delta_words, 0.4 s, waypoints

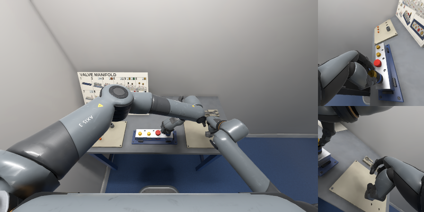R 270 604 307, 0 100 -1, -1 1 100, 16, tips 17 24 107, 26 69 109, 6 44 75, -13 40 66. L 56 628 324, 0 100 0, 92 0 40, 20, tips 17 -29 123, 25 -65 124, 6 -66 124, -14 -43 57. Base. Head 0 52. Camera 751, 0 78 62, 100 0 0

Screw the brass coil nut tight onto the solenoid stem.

R near 1 open 1t500500500i500500500m500500499r500500500 L up 2 near 1 tipaway 0 open 2t500501500i500499500m500499500r500500500 B500500500 E500500
